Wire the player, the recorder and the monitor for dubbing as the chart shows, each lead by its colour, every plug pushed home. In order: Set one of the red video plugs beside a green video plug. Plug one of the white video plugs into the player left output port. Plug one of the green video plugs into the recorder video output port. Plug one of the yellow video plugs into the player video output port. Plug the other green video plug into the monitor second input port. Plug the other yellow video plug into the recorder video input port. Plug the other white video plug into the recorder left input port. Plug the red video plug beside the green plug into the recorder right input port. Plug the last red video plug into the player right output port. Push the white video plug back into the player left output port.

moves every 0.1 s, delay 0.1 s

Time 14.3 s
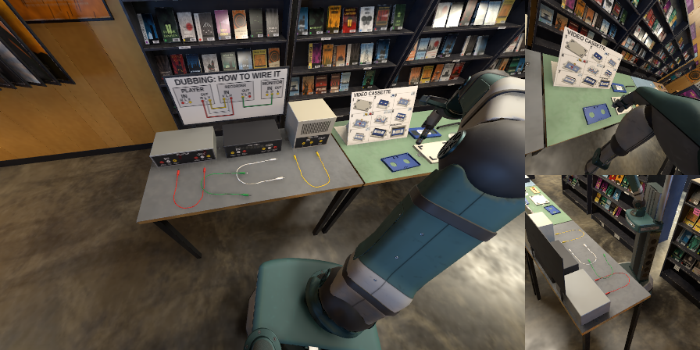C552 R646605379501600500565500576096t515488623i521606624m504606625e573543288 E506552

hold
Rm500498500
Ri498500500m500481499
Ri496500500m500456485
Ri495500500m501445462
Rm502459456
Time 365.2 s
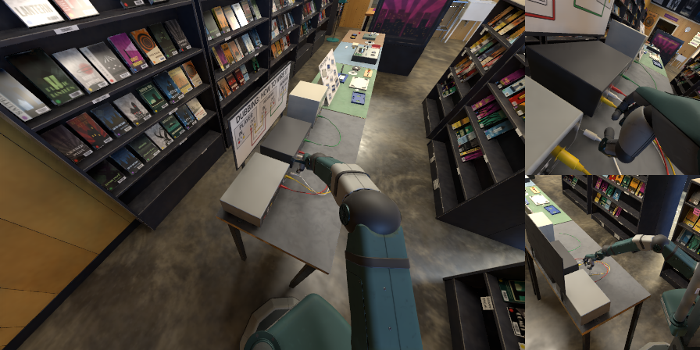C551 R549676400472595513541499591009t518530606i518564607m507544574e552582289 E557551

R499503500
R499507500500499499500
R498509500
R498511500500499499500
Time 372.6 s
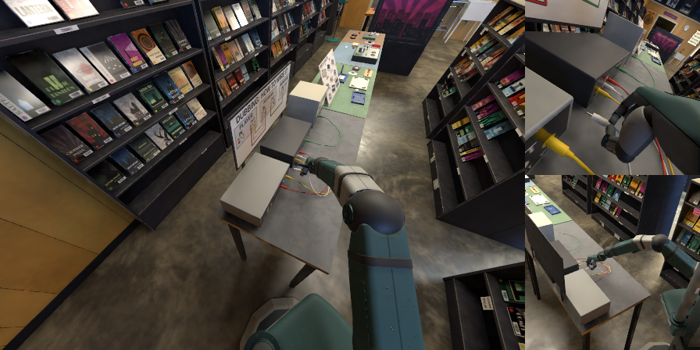C551 R553680397473596512542500591000t518536606i519551608m506545563e554582289 E557551

R495496494498502502500
R495497492498502502500
R494498491498501502500
R494498489498501502500
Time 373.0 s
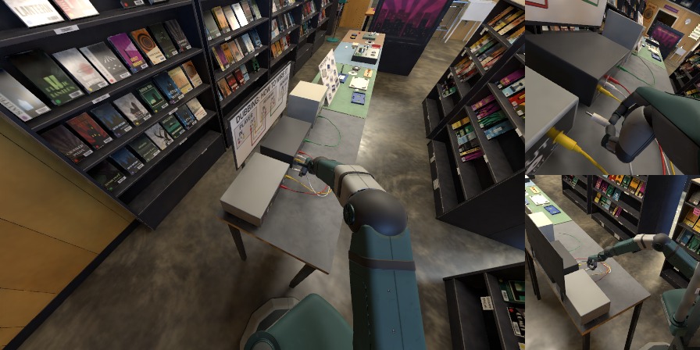C551 R551678394471595510544504590000t518536606i519551608m506545563e553580288 E557551

R494499488498501502500
R494499487
R493499487499500501500
R492499486499500501500
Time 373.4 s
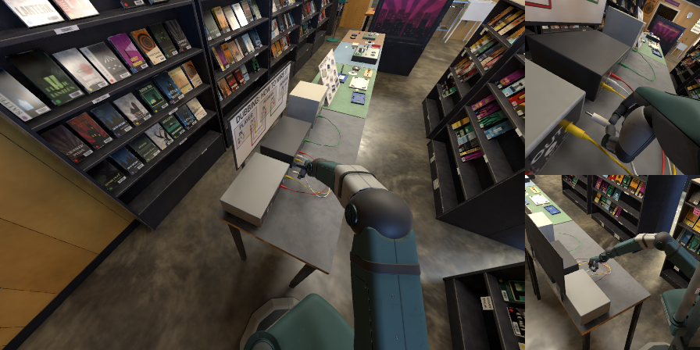C551 R548678390469595508545507589000t518536606i519551608m506545563e552576286 E557551

R492500485498501502500
R492500484
R492500484499500501500
R493500486499500501500
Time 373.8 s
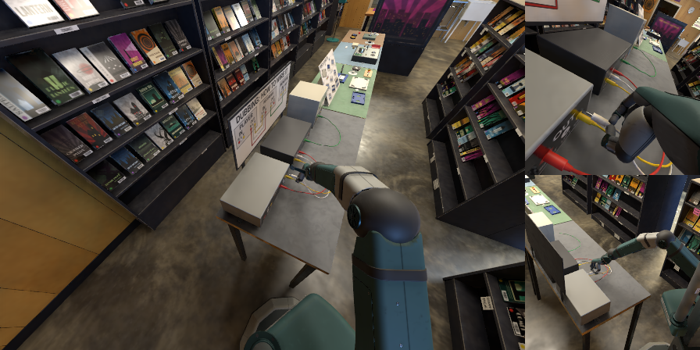C551 R545678384467594507546509588000t518536606i519551608m506545563e551572283 E557551

R494503488498500501500
R494505491498500501500
R495508493
R496509495
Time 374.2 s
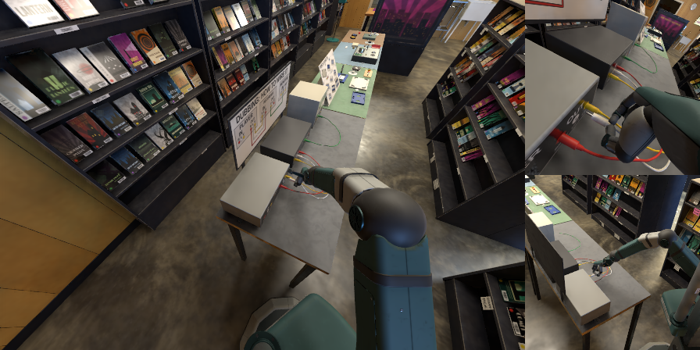C551 R543679379466594505546512588000t518536606i519551608m506545563e550570282 E557551

R498509497499500500500
R499508499
R499507501
R499506501
